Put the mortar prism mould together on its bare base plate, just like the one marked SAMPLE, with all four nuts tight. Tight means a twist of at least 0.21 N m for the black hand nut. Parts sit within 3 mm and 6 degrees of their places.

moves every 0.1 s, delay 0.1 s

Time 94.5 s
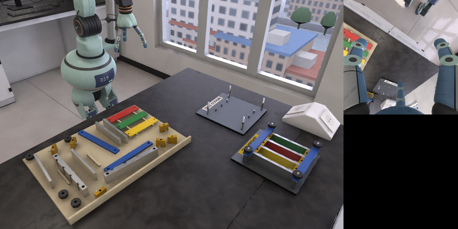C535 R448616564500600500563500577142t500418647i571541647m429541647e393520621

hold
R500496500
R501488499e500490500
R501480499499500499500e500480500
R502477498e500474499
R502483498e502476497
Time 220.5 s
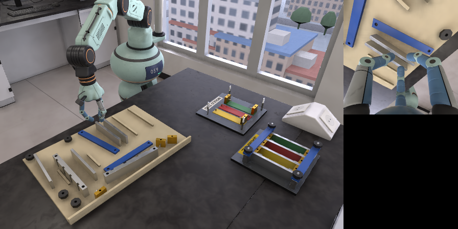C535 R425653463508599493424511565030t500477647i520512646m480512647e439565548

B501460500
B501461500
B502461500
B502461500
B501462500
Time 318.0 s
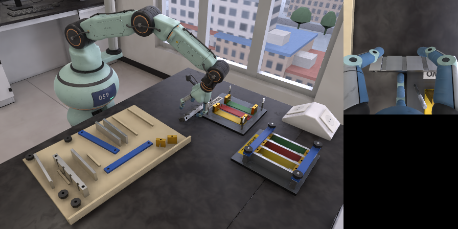C535 R523670506463587532590524537080t500452646i541524646m459524647e477576521

R496504503
R496501503
R496500503
R497500503
R498499502
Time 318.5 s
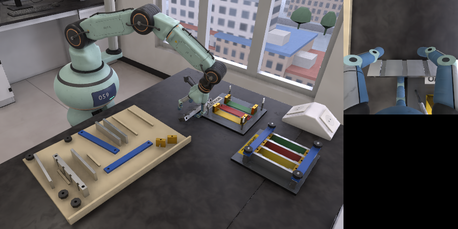C535 R521672508463587532590524537080t500452646i541524646m459524647e476574521

R499497501
R499496501
R499496501
R500495501
R500494500
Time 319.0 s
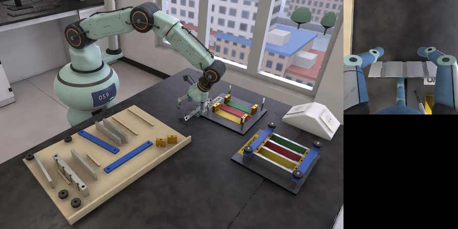C535 R520670509463587532590524537082t500452646i541524646m455526647e476572521

R499494501m505498499
R498494502m505497499
R497494502m506497499
R497495502m506497499
Rm506497500
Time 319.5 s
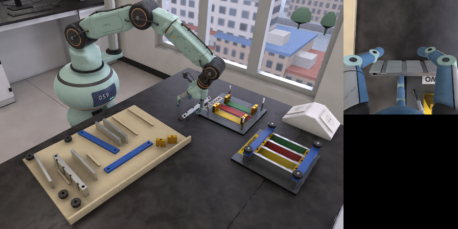C535 R519667509463587532590524537081t500452646i541524646m457525646e475570522

Rm504497500
hold
Rm498501500
hold
Rm497502500
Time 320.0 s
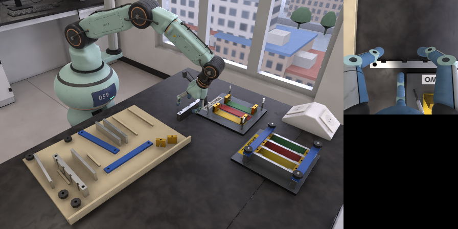C535 R519667509463587532590524537078t500452646i541524646m461523646e475569522

hold
hold
R500493500
R501485500499501499500t500506500i495497500m505497500
R506477500498506498500t500512500i490494500m510494500
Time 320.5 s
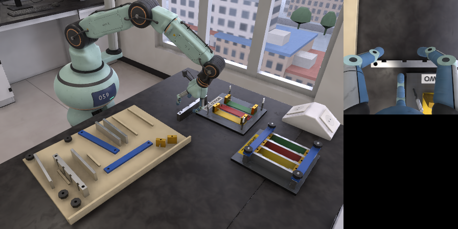C535 R519665509464588532590524536079t500452646i541524646m459524646e474568522

R512473499496512497500t500512500i490494500m510494500
R521476498493522495500t500512500i490494500m510494500
R529481499490530494500t500512500i490494500m510494500
R533488499488533495500t500512500i490494500m510494500
R534494499487534496500t500502499i497498499m502499499
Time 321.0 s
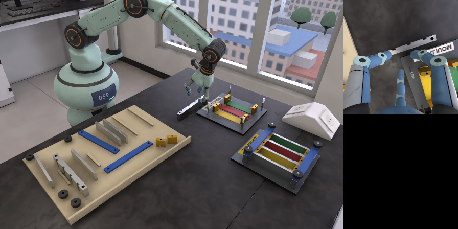C535 R530653509482594529598519497044t500471647i527515647m473515646e471559524

R535498500486535497500t500509497i487493495m512493496
R534500500486534499500t500502499i497498499m503499499
R531502500488531501500t500511497i488493496m512493496
R528505500489527501500t500499502i502501503m499501503
R521507500492520501500t500503500i496498499m504497499
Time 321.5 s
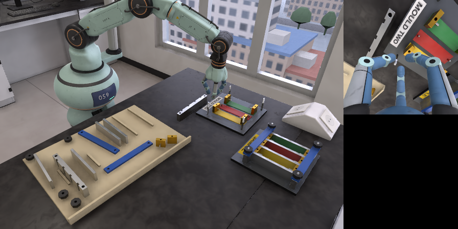C535 R549653508496599511577510437021t500481644i515508644m484509644e474561530

R513507500495513501500t500495503i505503503m495502503
R506505500497507501500t500497501
hold
hold
hold
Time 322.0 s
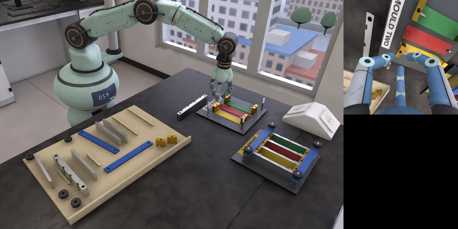C535 R554655508496600504565506424029t500477646i519511647m480511647e478567532

R500508500
R501516500
R501521500
R500521500
R499519500
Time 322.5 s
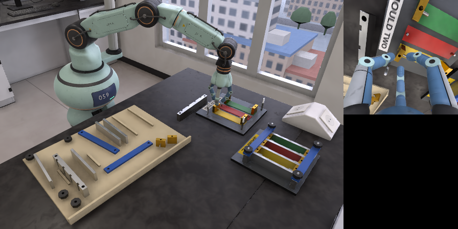C535 R554662508496600505565506425030t500477646i520511647m480511647e479570532

R500515500
R500510500
R500506500
hold
hold
